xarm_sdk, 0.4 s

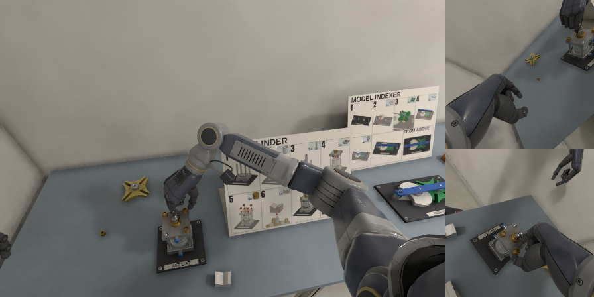R 473 -27 130, 0 0 -100, -27 96 0, 10, tips 14 29 124, 15 65 125, 6 44 73, -10 40 66, -22 39 59. L 398 334 232, 0 0 -100, -94 34 -1, 12, tips 15 -28 124, 15 -66 125, 7 -44 74, -10 -40 66, -21 -39 60. Base. Head -18 42. Camera 114 -24 672, 71 -23 -67, -31 -95 0
right.set_servo_cartesian([472.9, -27.0, 130.4, 179.8, 0.2, -164.5])
right.set_gripper_position(87)
right.move_thumb(14.4, 29.3, 123.9)
right.move_index(15.4, 64.8, 125.5)
right.move_middle(6.5, 43.5, 73.3)
right.move_ring(-9.9, 39.9, 65.7)
right.move_little(-21.6, 39.0, 59.1)
left.set_servo_cartesian([398.0, 334.3, 231.7, -179.7, -0.1, -110.0])
left.set_gripper_position(105)
left.move_thumb(15.1, -28.0, 124.2)
left.move_index(15.0, -65.8, 125.4)
left.move_middle(6.6, -43.8, 74.0)
left.move_ring(-9.9, -40.2, 65.9)
left.move_little(-21.4, -39.3, 59.7)
base.move(0.0, 0.0, 0.0)
head.move(-17.9, 42.0)

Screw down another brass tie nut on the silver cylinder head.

right.set_servo_cartesian([472.1, -27.7, 130.5, 180.1, 0.1, -164.7])
right.set_gripper_position(54)
right.move_thumb(14.4, 33.3, 123.9)
right.move_index(15.3, 59.8, 125.5)
right.move_middle(6.4, 43.7, 73.4)
right.move_ring(-10.0, 39.9, 65.4)
right.move_little(-21.4, 39.0, 59.1)
left.set_servo_cartesian([397.2, 333.6, 232.2, -179.7, 0.0, -110.1])
left.set_gripper_position(98)
left.move_thumb(15.4, -27.7, 124.2)
left.move_index(14.7, -65.7, 125.3)
left.move_middle(6.6, -43.2, 73.7)
left.move_ring(-9.9, -40.1, 65.7)
left.move_little(-20.9, -39.2, 59.1)
base.move(-0.1, -0.1, 0.0)
head.move(-17.8, 42.0)
